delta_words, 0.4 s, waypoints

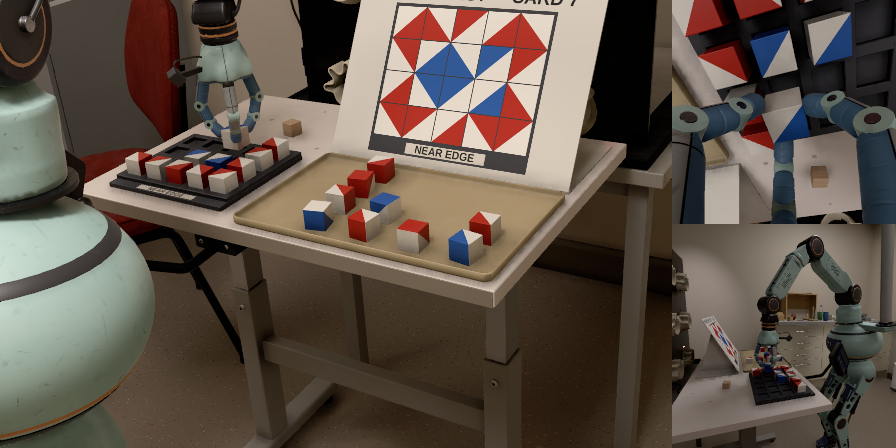R -217 515 1395, 0 100 1, -20 -1 98, 35, tips 0 -26 146, 21 12 147, -23 13 146. Base. Camera 1312, -4 45 89, 100 9 0

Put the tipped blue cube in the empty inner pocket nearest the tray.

R down 16 away 1 tipnear 1 cw 1 close 15t500504499i494497498m506497498 B500500500
